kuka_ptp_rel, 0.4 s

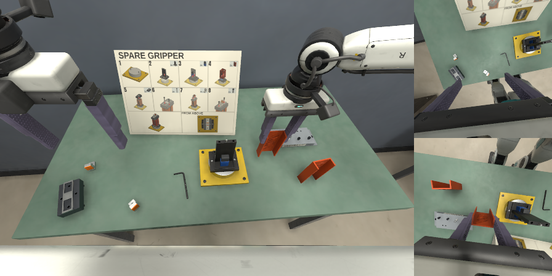R joints 109 42 -118 107 -81 72 57, 441 -199 941, 0 0 -100, -6 100 0, 57. L joints 116 61 -94 127 -69 97 -113, 334 238 1079, 0 0 -100, 0 -100 0, 128. Torso joints 397. Base. Head 0 54. Camera 143 0 1356, 58 0 -81, 0 -100 0

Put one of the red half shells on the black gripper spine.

R: PTP_REL {A1 2.25, A2 -11.17, A3 5.85, A4 -6.79, A5 6.85, A6 4.68, A7 3.67}
R: GRIP(47.3)
